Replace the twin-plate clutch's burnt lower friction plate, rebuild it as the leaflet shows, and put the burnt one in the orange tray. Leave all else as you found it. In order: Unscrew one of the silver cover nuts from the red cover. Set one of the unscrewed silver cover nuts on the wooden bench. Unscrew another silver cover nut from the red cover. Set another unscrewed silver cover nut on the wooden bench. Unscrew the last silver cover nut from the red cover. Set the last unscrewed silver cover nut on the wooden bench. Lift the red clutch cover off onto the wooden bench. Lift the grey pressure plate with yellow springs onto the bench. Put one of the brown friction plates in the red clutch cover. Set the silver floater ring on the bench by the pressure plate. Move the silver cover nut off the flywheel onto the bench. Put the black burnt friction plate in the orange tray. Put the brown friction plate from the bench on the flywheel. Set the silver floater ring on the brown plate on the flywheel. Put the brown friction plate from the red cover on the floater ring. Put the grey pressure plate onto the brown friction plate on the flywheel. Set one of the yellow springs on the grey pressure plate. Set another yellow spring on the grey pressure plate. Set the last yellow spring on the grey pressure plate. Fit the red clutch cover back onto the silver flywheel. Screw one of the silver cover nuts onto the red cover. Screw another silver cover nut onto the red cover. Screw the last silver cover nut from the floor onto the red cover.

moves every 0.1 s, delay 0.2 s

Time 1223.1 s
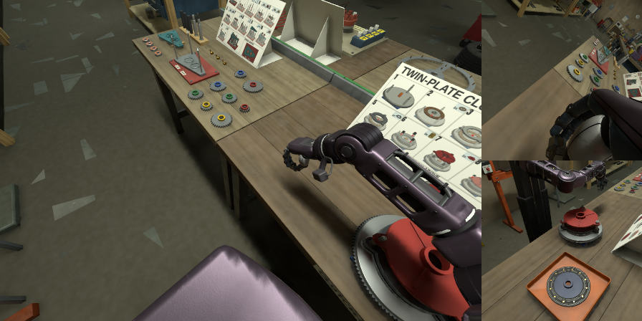C554 R535611325498600500438499579010t513528604i519549604m505552605r492536547l482535543e582571252 E550555

R528493479499493500500
R527492479500492500500
R526492479500491500500
R526493480500490500500
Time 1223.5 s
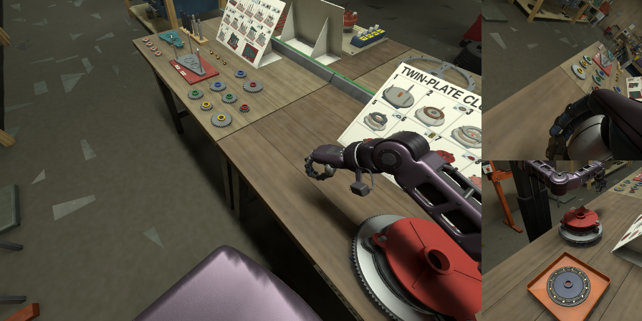C554 R548608315498600499431499572010t513528604i520548605m505552605r492536547l482535543e591570239 E550555

R525493481499489500500
R525493482499488499500t499507498i499499500m500494498r499501499
R524493482500488499500t499508498i499498500e508490486
R523494482500488500500t499509497i499497499m500493497e509484486
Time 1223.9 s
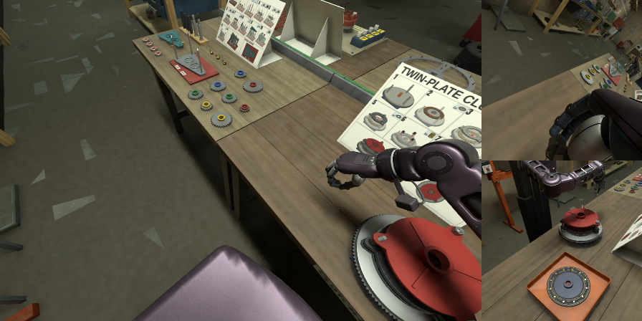C554 R558605308498600499422499562010t513528604i520548605m505552605r492536547l482535543e594569233 E550555

R522494481500488500500t499507498i500498499m500494498e509482487
R522495482499488500500e507483489
R521495481499488500500e506484489
R519495480500488500500e505485489
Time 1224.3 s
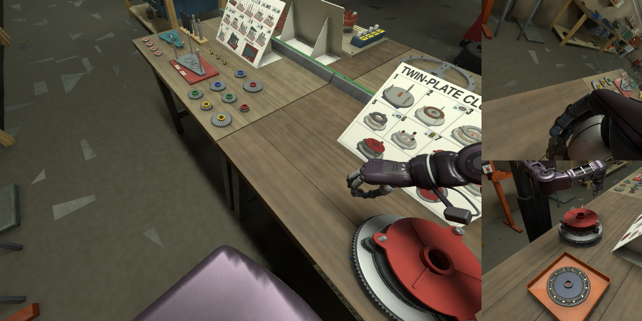C554 R568602300499600500412499548010t512528604i520548605m505552605r491536547l482535543e598563227 E550555

R518496479500487500500e505486488
R518497478500487500500
R517498477499488500500
R516498477499489499500t500508498m500493497e503489488
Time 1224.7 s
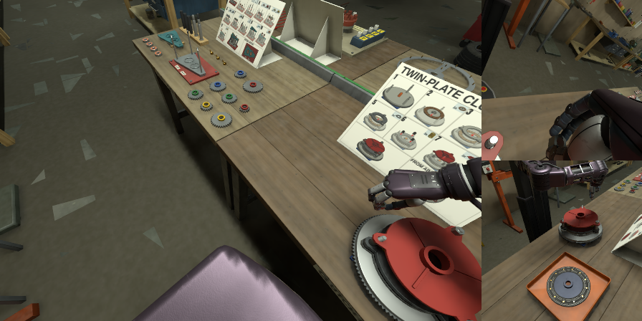C554 R577600290499600499404499529010t512528604i520549605m505552605r491536547l482535543e600556221 E550555

R514500477500489499500t500510497i499497499e503480488
R514499476500489500500t500508498i499498500e504474488
R514500475500489500500t500507498m500494497
R515500476499490500500
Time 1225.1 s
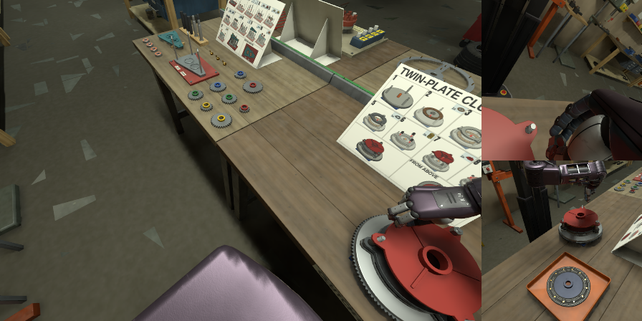C554 R583602282499600499401499516010t512528604i520548605m505552605r491536547l482535543e601554217 E550555

R515498475499490500500t500509497i500498499e499468492
R514499475500491500500t499507498e498468492
R513499475500492499500t500508498e498475491
R513500475500493499500t499507498e498479492
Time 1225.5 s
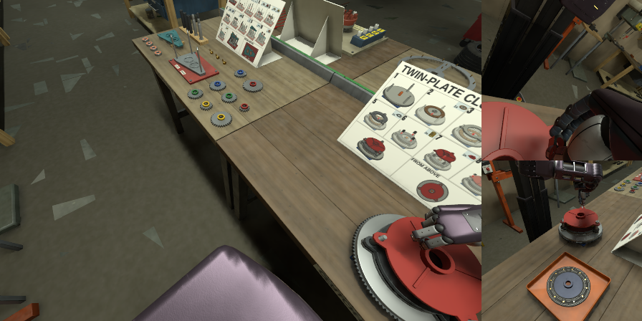C554 R590600270499600499400499500010t512528604i520548605m505552605r491536547l482535543e601539211 E550555

R514500475499494500500e497480493
R514501475499495500500e497482493
R513501474499496500500e497485491
R512500474500497499500t500507498e497487489
